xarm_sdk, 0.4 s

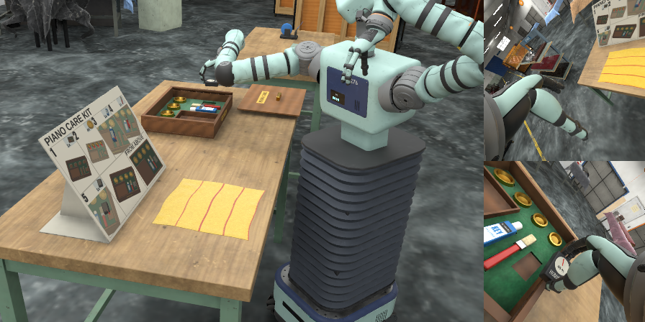R 240 -657 111, 0 -1 -100, 80 -60 1, 51, tips 13 3 105, 17 67 105, 3 68 105. L 379 267 403, 1 -1 -100, -97 -26 -1, 81, tips 13 10 103, 18 -89 104, 3 -90 105. Base. Camera 1252 1041 725, -51 -73 -45, -83 56 4
right.set_servo_cartesian([239.6, -657.0, 111.2, 179.7, 0.2, 53.2])
right.set_gripper_position(542)
right.move_thumb(12.6, 3.2, 104.8)
right.move_index(17.5, 66.8, 105.3)
right.move_middle(3.1, 67.6, 105.4)
left.set_servo_cartesian([378.8, 267.3, 402.8, -179.7, -0.4, -75.0])
left.set_gripper_position(850)
left.move_thumb(12.7, 10.3, 103.3)
left.move_index(17.8, -89.0, 104.3)
left.move_middle(3.4, -89.5, 105.2)
base.move(0.0, 0.0, 0.0)

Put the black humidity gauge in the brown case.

right.set_servo_cartesian([264.7, -634.3, 98.1, 179.9, 0.1, 47.1])
right.set_gripper_position(389)
right.move_thumb(12.8, 16.6, 104.8)
right.move_index(17.1, 56.7, 104.1)
right.move_middle(3.2, 63.7, 104.8)
left.set_servo_cartesian([379.1, 268.0, 402.5, -179.7, -0.5, -75.0])
base.move(0.1, 0.1, 0.0)
